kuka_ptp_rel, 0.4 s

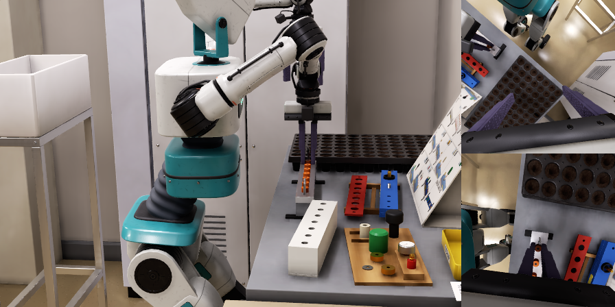R joints 124 -4 -110 99 -57 66 4, 328 78 76, 0 0 -100, 100 -7 0, 16. L joints 7 132 15 110 -43 93 -111, 321 355 262, 0 0 -100, -70 71 0, 128. Torso joints 274. Base. Camera 252 -1898 615, -7 96 -25, 100 7 -3

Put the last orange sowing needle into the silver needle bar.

R: PTP_REL {A1 0.43, A2 0.78, A3 0.61, A4 0.38, A5 0.35, A6 0.24, A7 -0.06}
R: GRIP(30.3)
L: PTP_REL {A1 0.23, A2 0.02, A3 0.02, A4 0.11, A5 0.07, A6 0.09, A7 0.09}
